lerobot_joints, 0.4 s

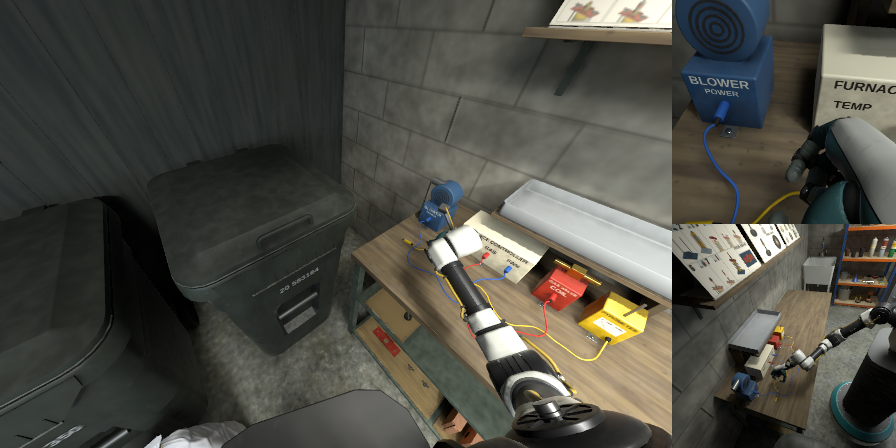R joints 12 37 87 8 -61 94, 533 -524 82, 53 20 -82, 23 -97 -8, 14, tips 17 26 106, 17 68 108, 6 44 74, -10 40 66, -21 39 59. Torso joints 330. Base. Camera 96 -28 676, 70 -20 -68, -27 -96 1
{"j1.pos": 12.1, "j2.pos": 36.7, "j3.pos": 87.3, "j4.pos": 8.3, "j5.pos": -61.2, "j6.pos": 93.6, "grip.pos": 15, "thumb_x.pos": 17.3, "thumb_y.pos": 26.3, "thumb_z.pos": 106.4, "index_x.pos": 17.2, "index_y.pos": 67.9, "index_z.pos": 107.5, "middle_x.pos": 6.4, "middle_y.pos": 43.6, "middle_z.pos": 73.9, "ring_x.pos": -9.8, "ring_y.pos": 40.1, "ring_z.pos": 66.1, "little_x.pos": -21.2, "little_y.pos": 39.2, "little_z.pos": 59.4, "t1.pos": 330.0, "forward.pos": 0.0, "left.pos": 0.0, "turn_left.pos": 0.0}

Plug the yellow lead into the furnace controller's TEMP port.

{"j1.pos": 16.1, "j2.pos": 34.0, "j3.pos": 81.3, "j4.pos": 14.2, "j5.pos": -53.1, "j6.pos": 72.2, "grip.pos": 15, "thumb_x.pos": 17.2, "thumb_y.pos": 26.2, "thumb_z.pos": 106.4, "index_x.pos": 17.1, "index_y.pos": 68.4, "index_z.pos": 107.4, "middle_x.pos": 6.4, "middle_y.pos": 43.1, "middle_z.pos": 74.4, "ring_x.pos": -9.8, "ring_y.pos": 40.1, "ring_z.pos": 66.2, "little_x.pos": -20.9, "little_y.pos": 39.1, "little_z.pos": 59.3, "t1.pos": 330.0, "forward.pos": 0.0, "left.pos": 0.1, "turn_left.pos": 0.0}
